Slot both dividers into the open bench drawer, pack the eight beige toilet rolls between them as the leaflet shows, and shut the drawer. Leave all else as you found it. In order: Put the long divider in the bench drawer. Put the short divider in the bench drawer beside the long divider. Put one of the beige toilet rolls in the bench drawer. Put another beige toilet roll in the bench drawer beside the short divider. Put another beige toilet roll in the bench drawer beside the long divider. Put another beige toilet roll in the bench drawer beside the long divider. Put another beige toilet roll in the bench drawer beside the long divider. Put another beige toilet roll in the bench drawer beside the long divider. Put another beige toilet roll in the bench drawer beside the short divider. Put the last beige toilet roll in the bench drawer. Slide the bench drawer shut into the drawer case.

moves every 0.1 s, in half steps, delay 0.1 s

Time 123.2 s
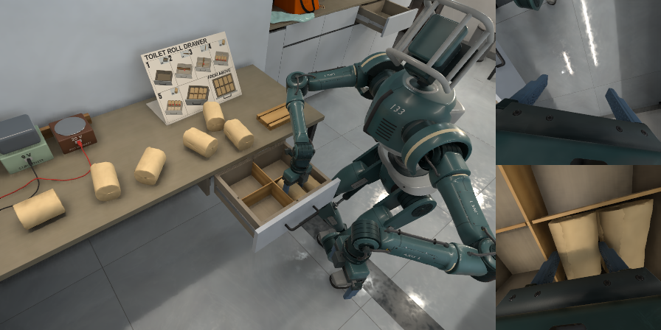C547 R567750458499600499580501561075e564674531 L585715355498600500515500401110e659668344

R500468500500500500504
R498460501
R498454501500500500505
R495446503
R488440511500500500503
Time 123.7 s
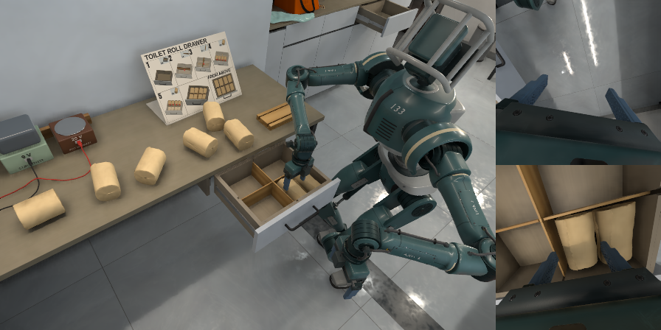C547 R567738458499600499580501561080e563666532 L585715355498600500515500401110e660668344

R469440526500502500500
R449446539500502500504
R436452548502504499500
R433454550502504499504
R431454551500504500500
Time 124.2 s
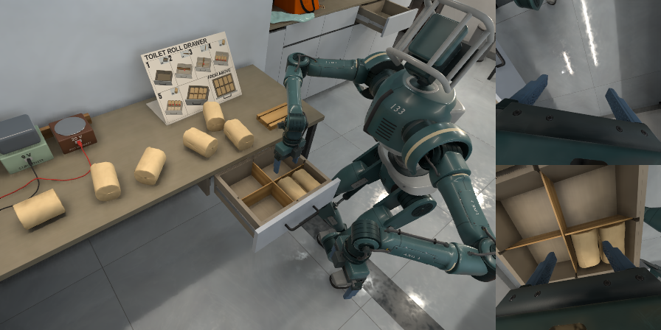C547 R555724468499600499581501559091e563659541 L585715355498600500515500401110e660668344

R428454551500504500504
R428454554500504500500
R430454554
R430456554500502500500
R431464551500504500500
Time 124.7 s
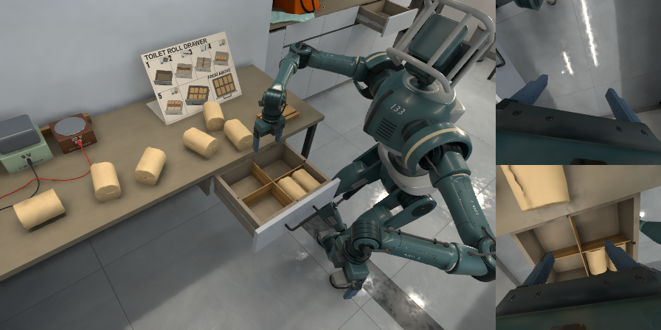C547 R535711482500600499583501556095e565653552 L585715355498600500515500401110e660668344

R430476554
R433488557501500502506
R434496556
R441502552
R454518546500500500497
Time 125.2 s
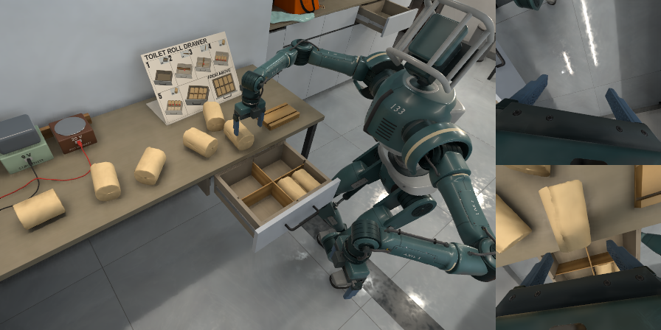C547 R517707498500600499583501555101e566652555 L585715355498600500515500401110e660668344

R467532537
R477538527
R487538516
R496536508
R499534503
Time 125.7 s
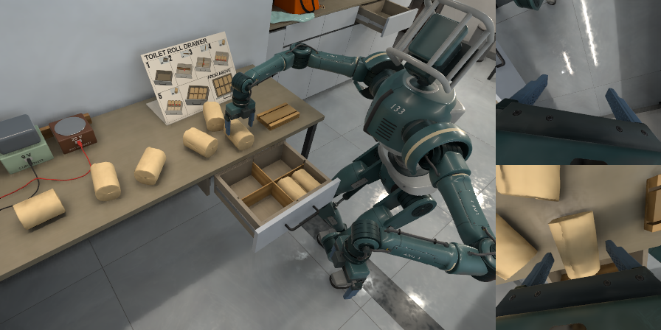C547 R510716505500600499583501555098e566656556 L585715355498600500515500401110e660668344

R500526500
R500520500
R500510500
hold
hold
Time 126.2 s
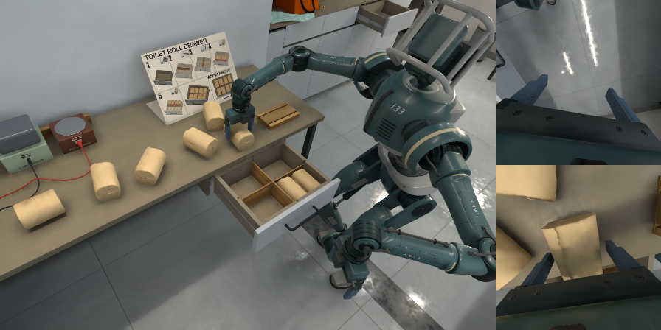C547 R510721506500600499583501555098e566659556 L585715355498600500515500401110e660668344

R500500500500500500497
R500500500500500500496
hold
R500500500500500500497
hold
R500500500500500500497
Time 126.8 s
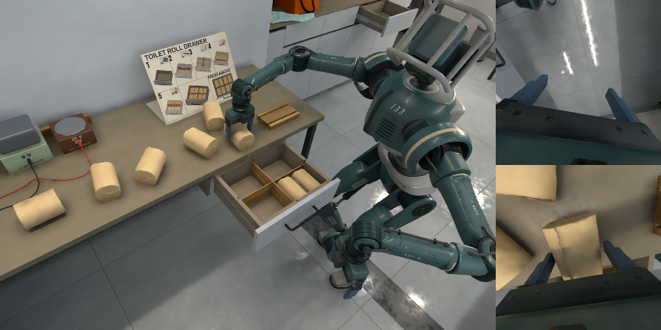C547 R510721506500600499583501555091e566659556 L585715355498600500515500401110e659668344

hold
R500498500500500500497
hold
R500500500500500500497
hold
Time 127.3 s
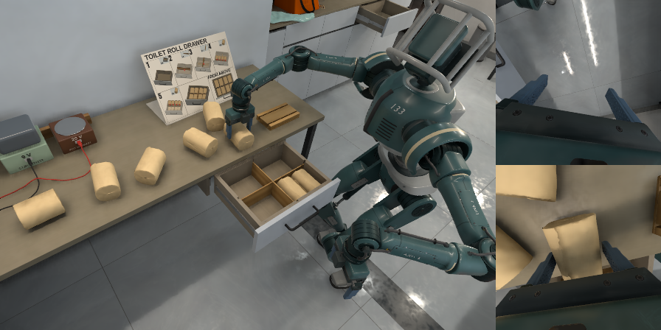C547 R510721506500600499583501555082e566659556 L585715355498600500515500401110e660668344

R500500500500500500497
hold
R500500500500500500497
hold
R500500500500500500497
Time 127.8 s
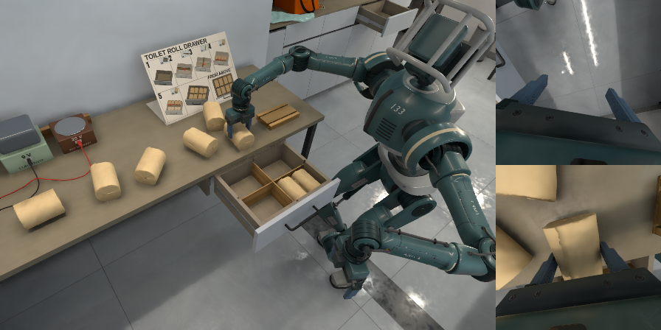C547 R510721506500600499583501555076e566659556 L585715355498600500515500401110e660668344

hold
R500500500500500500497
hold
R500500500500500500497
hold
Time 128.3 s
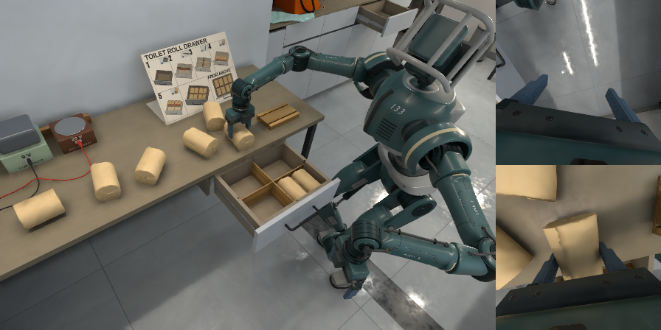C547 R510721506499600499583501555070e566659556 L585715355498600500515500401110e660668344

R500500500500500500497
hold
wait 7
R500494500
R500488500
R500480500
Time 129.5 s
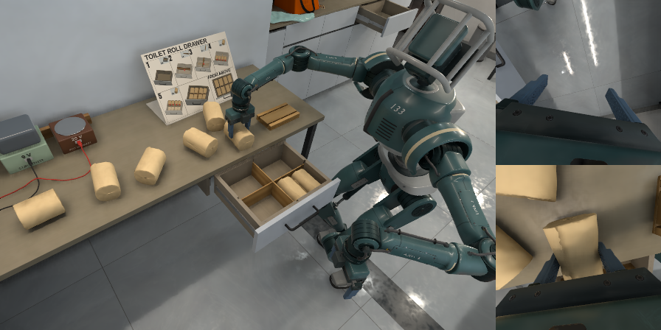C547 R510720506500600499583501555068e566658556 L585715355498600500515500401110e659668344

R502476496
R506472484
R512472468
R518472454
R523474444
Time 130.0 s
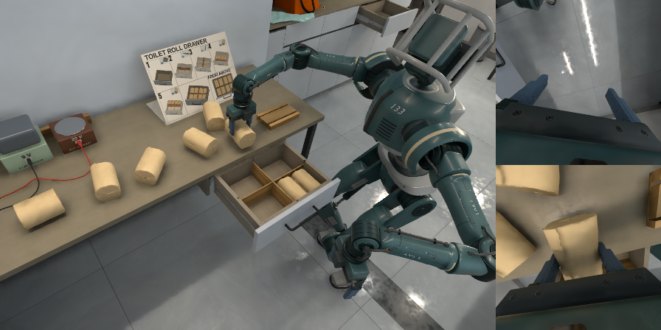C547 R511714502499600499583501555068e565656555 L585715355498600500515500401110e660668344

R525476440
R525480437
R524490431498500504500
R524502421494498509500
R526510417492496510500e497498463
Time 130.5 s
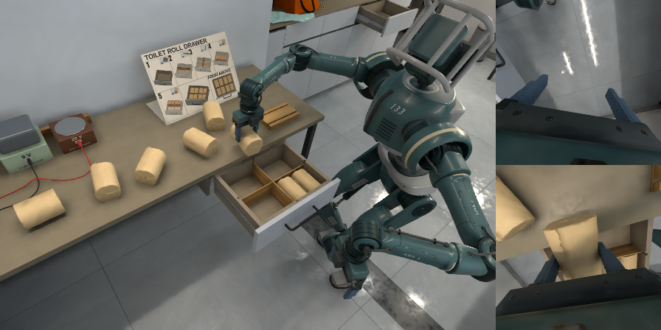C547 R518709485498600498583502555068e563653546 L585715355498600500515500401110e659668344

R525510416492496510500 Le500500500
R527508414494496509500e497502456
R528508416492498510500
R528514416491498508500
R527508414492496510500
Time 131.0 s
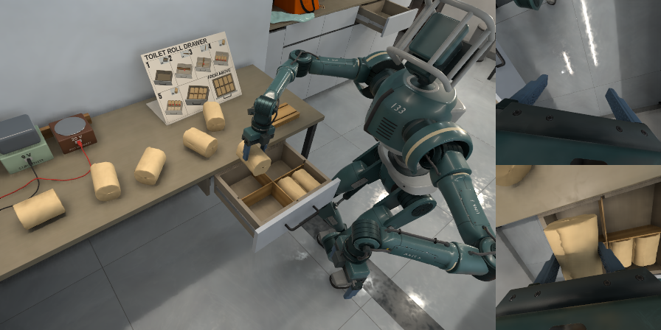C547 R525712462489599492581514557068e563653535 L585715355498600500515500401110e660667344

R527508414492496510500
R526512420494498509500
R520522433494498506500
R518530447496498505500
R515536461
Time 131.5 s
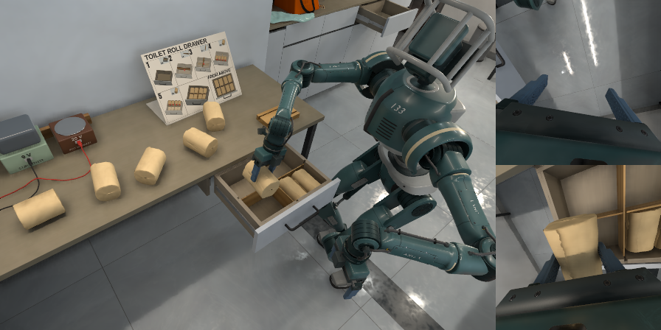C547 R532716440482597485578524559068e564656520 L585715355498600500515500401110e660667344

R513538469
R509538482
R504534492
R502526499
R500516500
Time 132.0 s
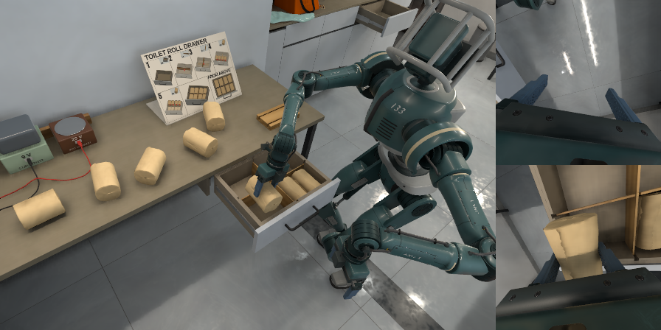C547 R535726433481597485577525559068e566662513 L585715355498600500515500401110e660667344

R500506500
hold
R500500500
hold
hold
R500506500
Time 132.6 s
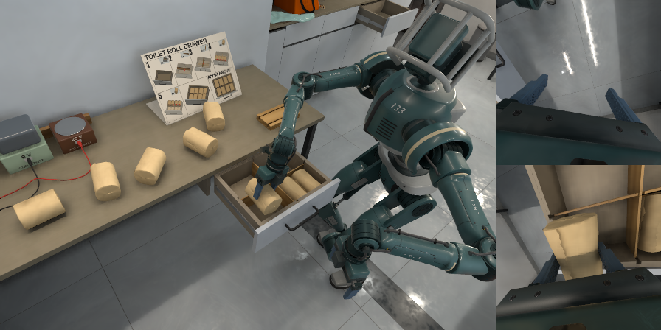C547 R535728433481597485577525559068e566663513 L585715355498600500515500401110e660667344

R499514498
R497524499
R497532499
R499538498
R499540498
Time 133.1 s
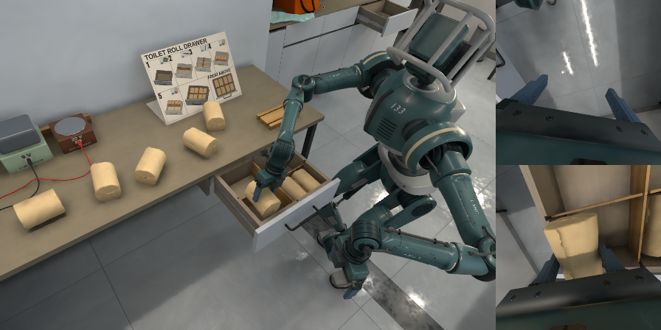C547 R534733433481597485577525559068e567666512 L585715355498600500515500401110e660667344

R501542497
R499544498
R498542501
R497538499
R499532498
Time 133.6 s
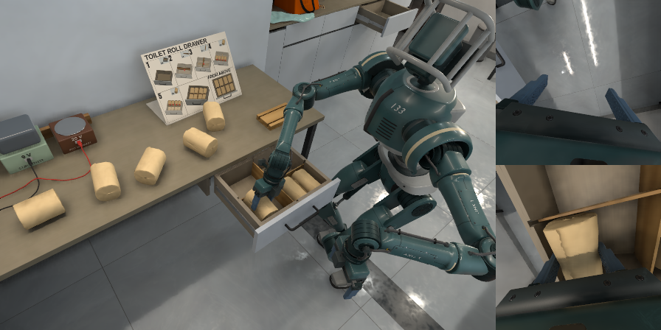C547 R534745432481597485577525559068e568673509 L585715355498600500515500401110e660667344

R499526498
R497522499
R498520497
R499516498
R499510498500500500510
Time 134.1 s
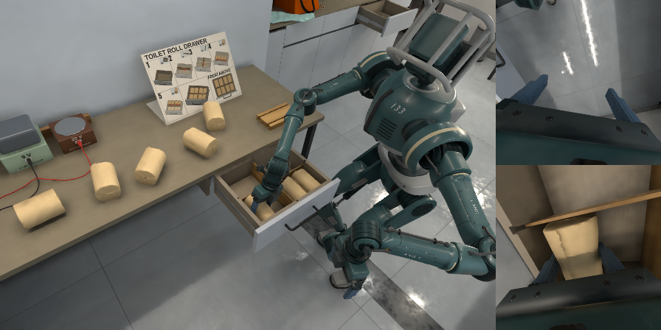C547 R533753432481597485577525559068e571677507 L585715355498600500515500401110e660667344

R500504500
hold
hold
hold
hold
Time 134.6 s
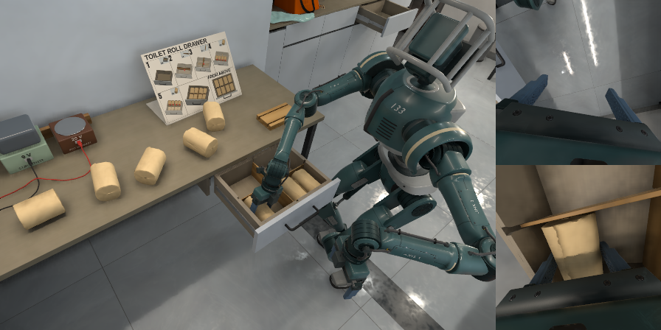C547 R533754432481597485577525559078e571678506 L585715355498600500515500401110e660667344

hold
hold
R501492502
R502482503
R506470506
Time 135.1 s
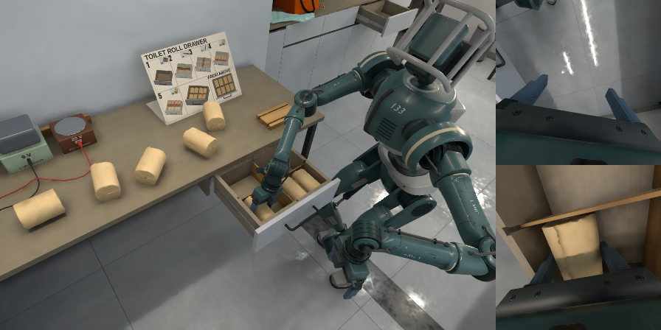C547 R533754432481597485577525559078e571677507 L585715355498600500515500401110e660667344

R509462506500500500504
R509454506
R507448507
R507436510
R507428514500500500504
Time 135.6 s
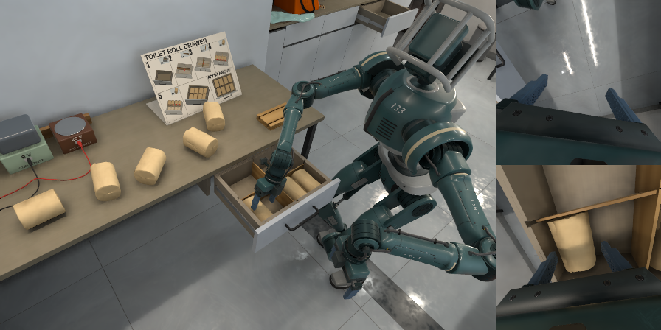C547 R535742433480597485577525559082e567671512 L585715355498600500515500401110e660667344

R508432530502498499500
R511442548502494496500
R512452572502490496500e485460575
R516458588504486495505 Le500504500
R516464595506486494500
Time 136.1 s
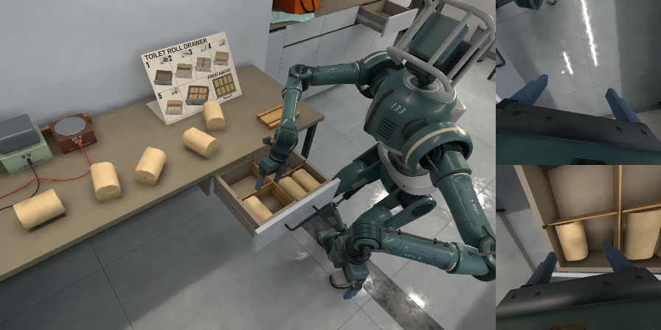C547 R538725444482597485575523562086e563660526 L585715355498600500515500401110e660666344

R517468597507486493500e501474588
R518462594507486496500 Le500498500
R519464596507486496504e515474586
R517466597507486493500
R516462595506484494500
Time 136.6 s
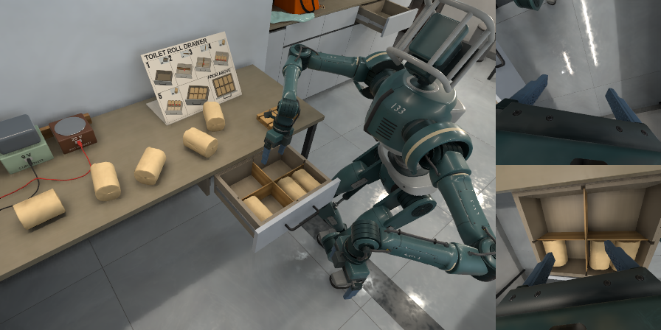C547 R543715471488599488567517573095e564653551 L585715355498600500515500401110e660668344

R517464597506484494500
R517464597506486494503
R514470599507484496500
R512480603508482497500
R509486603507482500500
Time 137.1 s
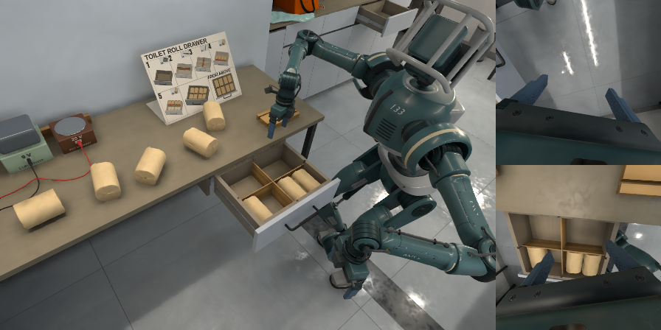C547 R548704500494599492554510583098e577649578 L585715355498600500515500401110e659668344

R509490603507482503500e558496572
R509490603507482503500
R507490604507482500500
R507490604507480500500
R507490604507480503500
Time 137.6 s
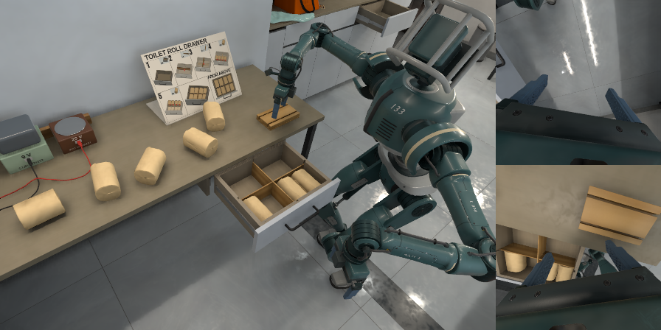C547 R550701526493600496540506591098e590649594 L585715355498600500515500401110e660668344

R507488604507482503500
R508488598507482503500
R506492578506486501500
R504494555504490499500
R500498529
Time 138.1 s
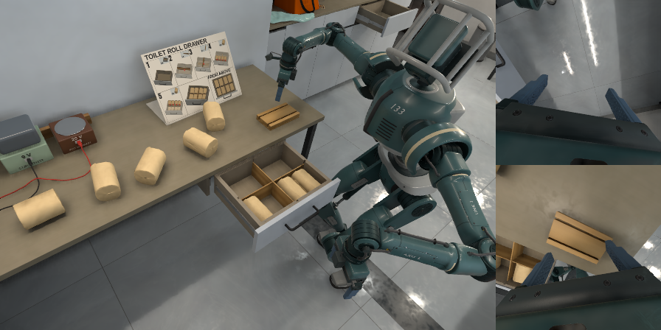C547 R553699553491600500524502597098e609653606 L585715355498600500515500401110e659668344

hold
R500500500
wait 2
B500501499
B501502498
B501503497
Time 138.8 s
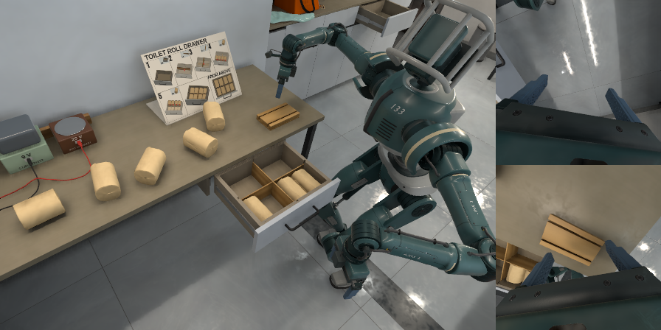C547 R553698557492600501522501597098e611653606 L585715355498600500515500401110e659668344

B502504496
B502505495
B503506493
B503507492
B503508492
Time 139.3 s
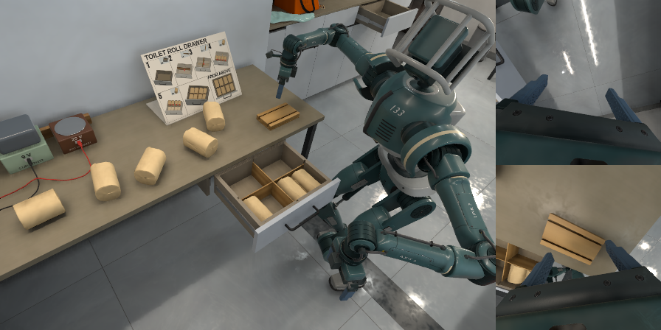C547 R554698556492600501524501597098e613653604 L582715354498600500513500401110e655668341

B503509491
B504509491
B504509490
B504510490
B504510490
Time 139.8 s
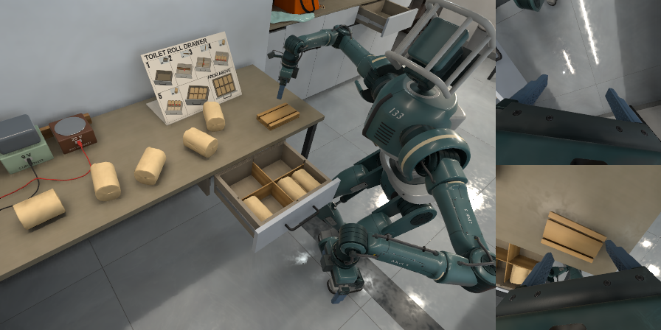C547 R555698554492600501528501596098e617653600 L576715352498600500509500400110e649668336

B504509491
B503509491
B503508491
B503508492
B503507493
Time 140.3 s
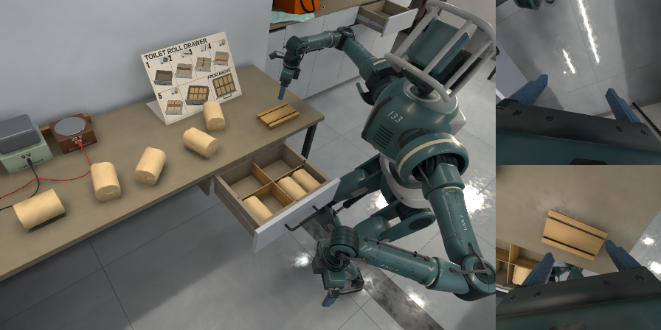C547 R557698553492600502531501595098e619653597 L571715350498600500506500400110e644668332

B503506494
B502505495
B501504496
B501503497
hold
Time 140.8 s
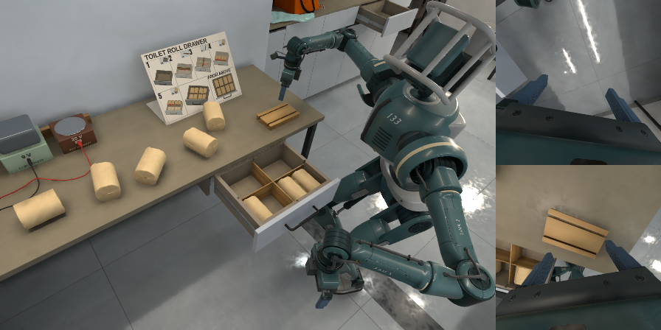C547 R557698552492600502533501594098e621653595 L567715348498600500504500400110e640668329

hold
B500500499
hold
B501501499
B501502499
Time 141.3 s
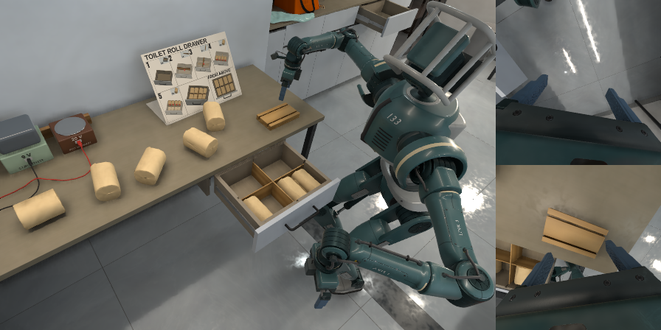C547 R558698552492600502533501594098e621653595 L566715348498600500503500400110e639668329

B501502498
B500502498
B501502498
B501502497
B501503497
